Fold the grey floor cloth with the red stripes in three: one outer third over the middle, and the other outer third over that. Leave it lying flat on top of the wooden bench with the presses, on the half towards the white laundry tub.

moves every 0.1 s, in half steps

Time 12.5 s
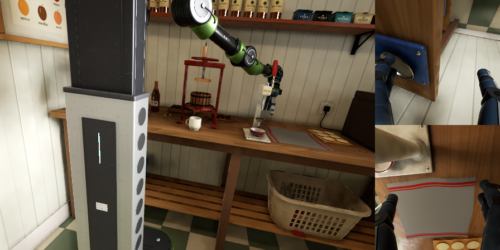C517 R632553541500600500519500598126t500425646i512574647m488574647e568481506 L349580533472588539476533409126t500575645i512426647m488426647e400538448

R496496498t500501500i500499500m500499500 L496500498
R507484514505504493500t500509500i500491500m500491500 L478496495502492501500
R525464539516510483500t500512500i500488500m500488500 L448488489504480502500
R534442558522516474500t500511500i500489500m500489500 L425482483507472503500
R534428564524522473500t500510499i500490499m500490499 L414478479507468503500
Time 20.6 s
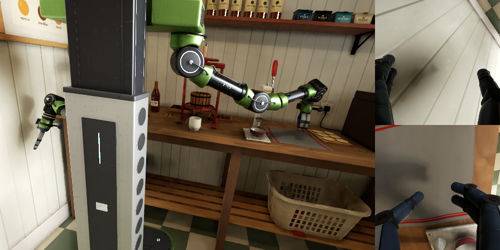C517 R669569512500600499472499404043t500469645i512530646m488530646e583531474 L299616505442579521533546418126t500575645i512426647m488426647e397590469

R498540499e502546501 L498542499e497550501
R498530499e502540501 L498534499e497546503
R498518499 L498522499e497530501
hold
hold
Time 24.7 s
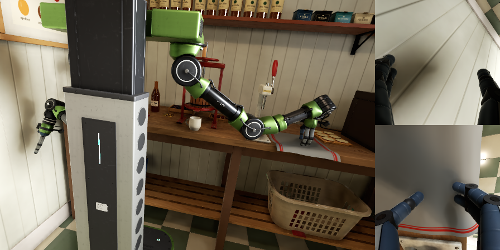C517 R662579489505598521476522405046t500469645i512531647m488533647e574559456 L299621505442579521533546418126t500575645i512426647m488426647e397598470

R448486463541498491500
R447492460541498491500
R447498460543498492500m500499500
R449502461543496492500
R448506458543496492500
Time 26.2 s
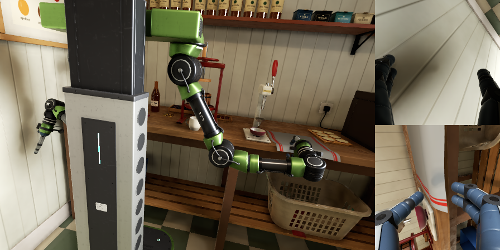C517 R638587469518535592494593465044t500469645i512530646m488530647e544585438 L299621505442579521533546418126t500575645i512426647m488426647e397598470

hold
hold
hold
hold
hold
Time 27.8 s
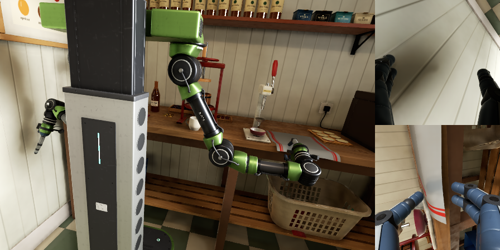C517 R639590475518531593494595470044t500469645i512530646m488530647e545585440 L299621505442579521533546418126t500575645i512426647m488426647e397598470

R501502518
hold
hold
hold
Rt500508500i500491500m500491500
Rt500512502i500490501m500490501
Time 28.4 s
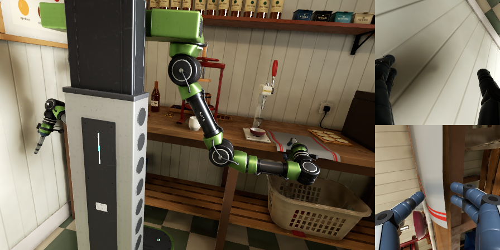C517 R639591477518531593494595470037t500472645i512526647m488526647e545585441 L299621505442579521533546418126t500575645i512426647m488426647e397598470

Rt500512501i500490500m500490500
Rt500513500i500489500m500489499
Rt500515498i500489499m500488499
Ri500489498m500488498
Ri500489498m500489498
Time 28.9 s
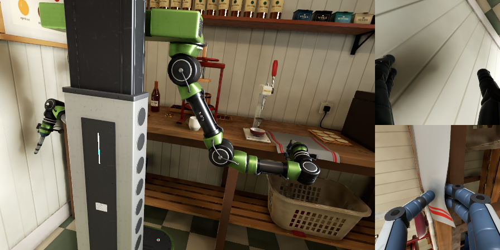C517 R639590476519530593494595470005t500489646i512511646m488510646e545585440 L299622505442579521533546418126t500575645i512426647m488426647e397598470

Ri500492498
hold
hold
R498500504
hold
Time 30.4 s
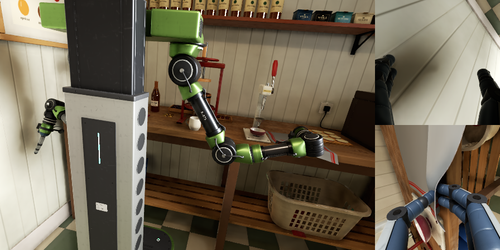C517 R640581479515563577488578438000t500490646i512507645m488507646e548584442 L299621505442579521533546418126t500575645i512426647m488426647e397598470

R500466515460500507500
R500468520460500507500
R501470522460500507500
R502472525462500508500
R504476526462500508500
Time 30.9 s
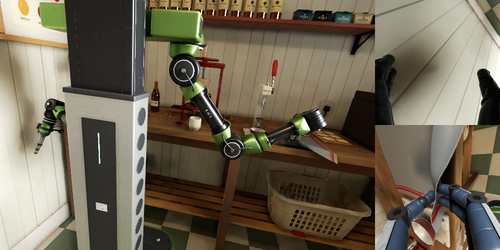C517 R641575484510584554484554418000t500491646i512507645m488507646e555579446 L299621505442579521533546418126t500575645i512426647m488426647e397598470

R504478528462500508500
R504478532460500507500
R504482536460500507500
R505484539460500507500
R506488542460500507500
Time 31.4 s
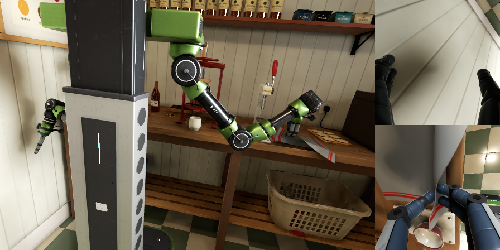C517 R642572491504597525481525405000t500491646i512507645m488507646e564571455 L299621505442579521533546418126t500575645i512426647m488426647e397598470

R505490544462500508500
R506492548462500508500
R507498551462500508500
R509504556460498507500
R508508553463498506500
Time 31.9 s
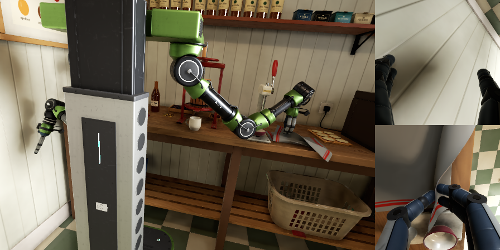C517 R644572502497600495481494402000t500491646i512507645m488508646e571562469 L299621505442579521533546418126t500575645i512426647m488426647e397598470

R504506536474500504500
R501502518
hold
hold
hold
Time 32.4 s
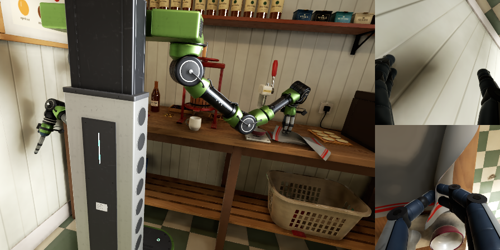C517 R645573505496599486481486403000t500491646i512507645m488508646e572558474 L299621505442579521533546418126t500575645i512426647m488426647e397598470

hold
R498502510502500505500
R500506520503500512500
R502508527506500518500
R501510529508502521500
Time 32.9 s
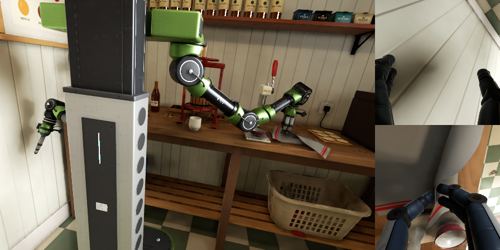C517 R645575509488599489482487403000t500491646i512507645m488508646e574555475 L299621505442579521533546418126t500575645i512426647m488426647e397598470

R501510529510504522500
R500510526511504520500
R499504517507502514500
hold
R497498501
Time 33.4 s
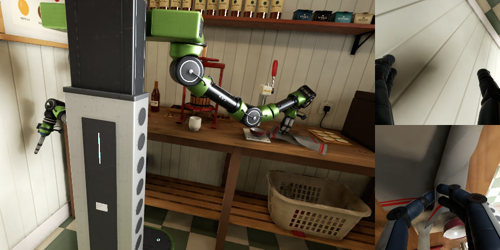C517 R645577514476597494482490402000t500491646i512507645m488508646e577549476 L299621505442579521533546418126t500575645i512426647m488426647e397598470

hold
hold
hold
hold
hold
R497490481495498487500
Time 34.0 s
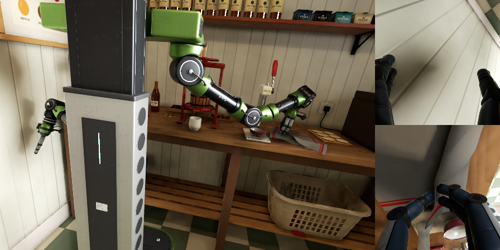C517 R645577514477597494482490402000t500491646i512507645m488508646e577549476 L299621505442579521533546418126t500575645i512426647m488426647e397598470

R494482463489496474500
R491476444494496469500
R487476434504500471500
R487480429516502478500
R484486430524502484500
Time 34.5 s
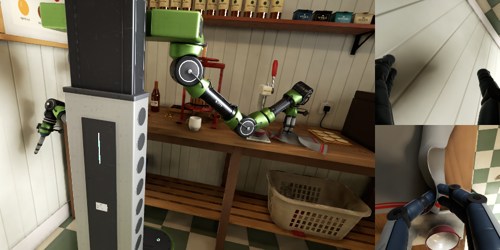C517 R644572501498600496481496402000t500491646i512507645m488508646e571561470 L299621505442579521533546418126t500575645i512426647m488426647e397598470

R486492435531500487500
R487500443536500491500
R489504450538500492500
R490508457540500493500
R489510459540498493500
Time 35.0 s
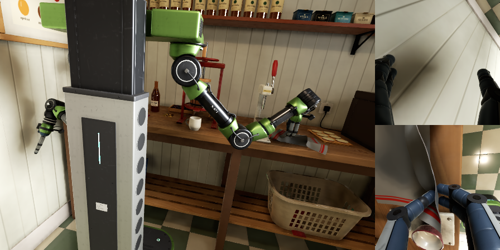C517 R642573490505597525481525405000t500490646i512507645m488507646e565571457 L299621505442579521533546418126t500575645i512426647m488426647e397598470

R490512461542498494500
R491514464541500491500
R492516468541500491500
R493518471540500493500
R492520473542500494500
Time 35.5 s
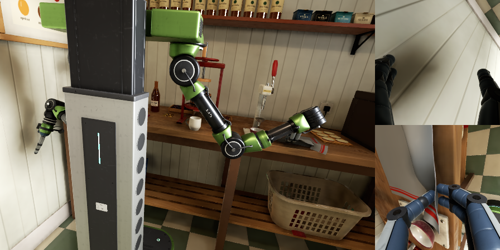C517 R641577483511584554484555418000t500490646i512507645m488507646e556578447 L299621505442579521533546418126t500575645i512426647m488426647e397598470

R493522475542500494500
R492524477541500491500
R495524481541500491500
R494526482541500491500
R495530485540500493500
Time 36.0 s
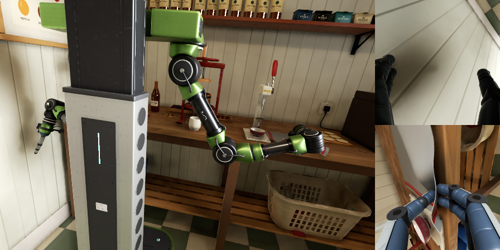C517 R640582479515561577489579440000t500490646i512507645m488507646e548583442 L299621505442579521533546418126t500575645i512426647m488426647e397598470

R497532488540500493500
R497534488540500493500
R498534490538500492500
R496524494527500494500
hold
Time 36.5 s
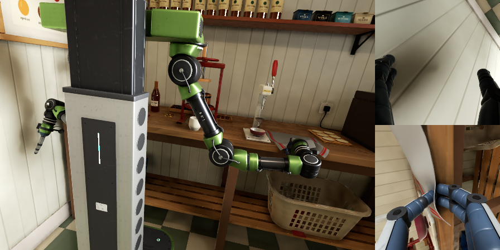C517 R639588477518538591493593463000t500490646i512506645m488507646e545585441 L299621505442579521533546418126t500575645i512426647m488426647e397598470

hold
hold
hold
hold
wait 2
R498502499502500501500t500491500i500512502m500511501
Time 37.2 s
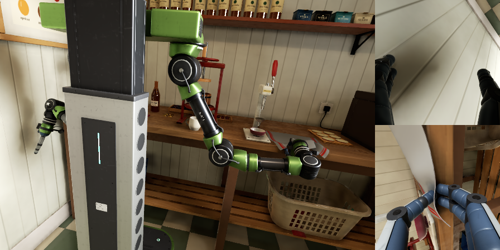C517 R639588477518537591493593463000t500490646i512506645m488507646e545585441 L299621505442579521533546418126t500575645i512426647m488426647e397598470

R498504499504500500500t500480499i500524502m500523501
R499506497t500473498i500527501m500525501
R500506496504500500500t500484499i500516500m500516500
R497506492t500495500i500506500m500506500
R495508485503500499500i500499500
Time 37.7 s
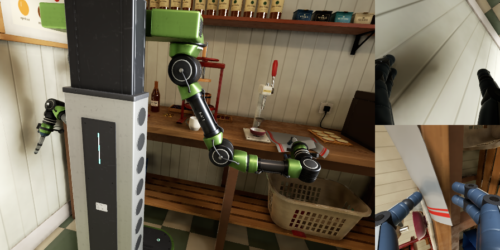C517 R639590477518535592493594466047t500467645i512531647m488530647e545585440 L299621505442579521533546418126t500575645i512426647m488426647e397598470

R494508473t500502501i500499500
R496506459501502498500
R502500440500504500500
R510496424500508500500
R535494428497518501500
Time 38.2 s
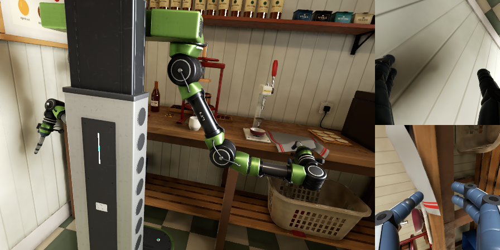C517 R640591464521534592493594467045t500469646i512530647m488530647e546584436 L299621505442579521533546418126t500575645i512426647m488426647e397598470

R560494441497528501500
R583496457495536502500
R597494467495538502500
R597494480495538502500
R594492494495536502500
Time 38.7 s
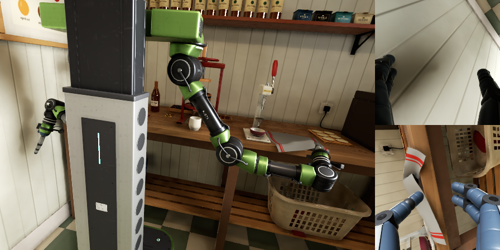C517 R658591456542537583483593467045t500469646i512530647m488530647e551579433 L299621505442579521533546418126t500575645i512426647m488426647e397598470

R587492511495534502500
R576490519495530502500
R550494519496522500500
hold
hold
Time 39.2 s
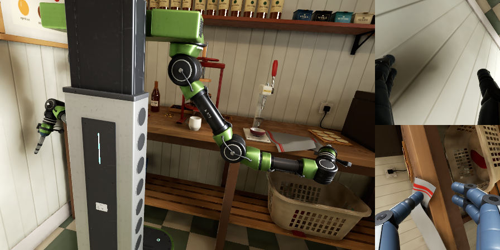C517 R674590458556540572476592468045t500469646i512530647m488530647e555577436 L299621505442579521533546418126t500575645i512426647m488426647e397598470

hold
R505496513
R511496526
R515496537
R514498539
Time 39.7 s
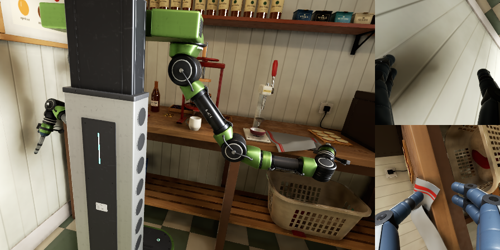C517 R676589463557540572476592468045t500469646i512530647m488530647e556577437 L299621505442579521533546418126t500575645i512426647m488426647e397598470

R514498539
R514498534500500500500
R510498524
hold
hold
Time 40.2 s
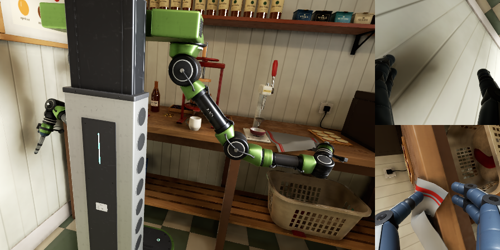C517 R679590468557540572475592468045t500469646i512530647m488530647e558575440 L299621505442579521533546418126t500575645i512426647m488426647e397598470

hold
hold
hold
Rt500512501i500491501m500491501
Rt500513501i500490501m500490501
Rt500513500i500489500m500489500
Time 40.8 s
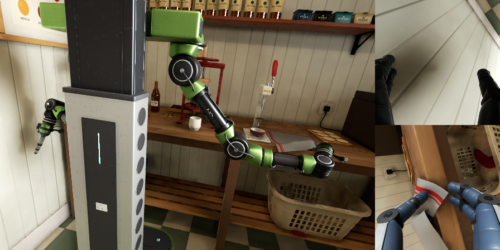C517 R679590468557540572475592468027t500479647i512523648m488523648e558575440 L299621505442579521533546418126t500575645i512426647m488426647e397598470

Rt500515498i500488499m500488499
Rt500514498i500487498m500488498
Rt500510498i500488497m500488497
Ri500490498m500489498
hold
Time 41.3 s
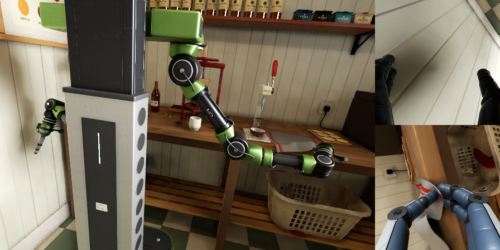C517 R678590468557540572475592468000t500493644i512508645m488507645e558575440 L299621505442579521533546418126t500575645i512426647m488426647e397598470

Ri500496499m500496499
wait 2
R506496492499500502500
R513494484497500503500
R520494478497500503500
R522496479497500503500
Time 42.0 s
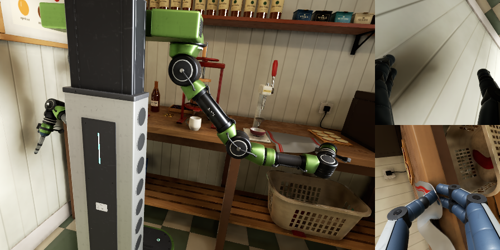C517 R681589466556542571474591467000t500493644i512506645m488506645e561573439 L299621505442579521533546418126t500575645i512426647m488426647e397598470

R525496482494500504500
R526496485491498505500
R527496488491498507500
R526496489491498507500
R518496494
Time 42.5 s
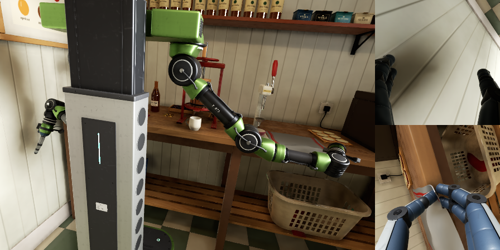C517 R686589463554547570471588462000t500493644i512506645m488506645e569564436 L299621505442579521533546418126t500575645i512426647m488426647e397598470

hold
hold
hold
hold
hold
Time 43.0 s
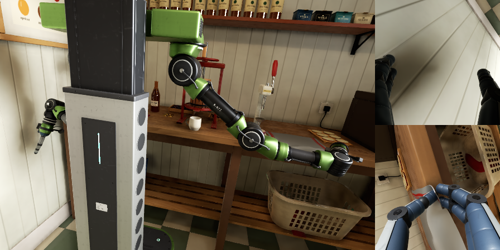C517 R688589463553549569470587460000t500493644i512506645m488506645e570562436 L299621505442579521533546418126t500575645i512426647m488426647e397598470

R498500499t500491501i500508502m500509502
R497502497t500481501i500519502m500520502
R495502496t500474500i500525501m500526501
R494504493t500483500i500518500m500518500
R488506488t500492500m500509500
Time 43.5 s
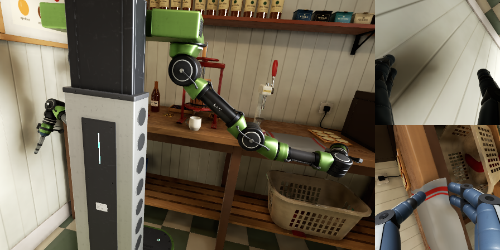C517 R688590462553549569470587460041t500470645i512527647m488528647e570562436 L299621505442579521533546418126t500575645i512426647m488426647e397598470

R482506477499498502500i500503500m500502500
R469500461493496506500
R462488451485494511500
R458472465476490516500
R463456489471488518500
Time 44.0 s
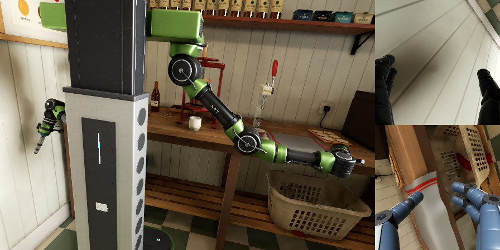C517 R681589454547558567467582453045t500468645i512530647m488530647e566566433 L299621505442579521533546418126t500575645i512426647m488426647e397598470

R468444508467488521500
R473436523466486523500
R475440533465486522500
R477450540465486520500
R477464553464486517500
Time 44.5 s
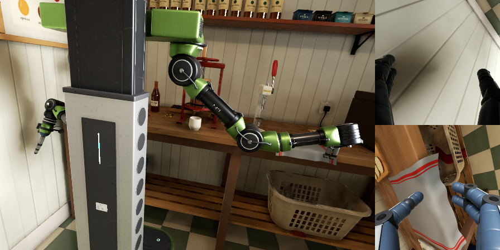C517 R675578458531578554462562432045t500468645i512530647m488530647e570563436 L299621505442579521533546418126t500575645i512426647m488426647e397598470

R482472568464484517500
R485478587463484517500
R487482597463484517500
R487486603463484515500
R486490605465484516500
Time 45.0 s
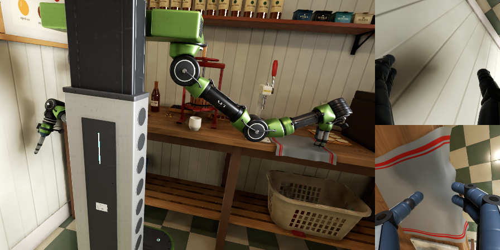C517 R671574478513595529465532412045t500468645i512530647m488530647e577555449 L299621505442579521533546418126t500575645i512426647m488426647e397598470

R485504611466484514500
R486516616465484511500
R486530605466486509500
R487536586468488508500
R492536551478492506500
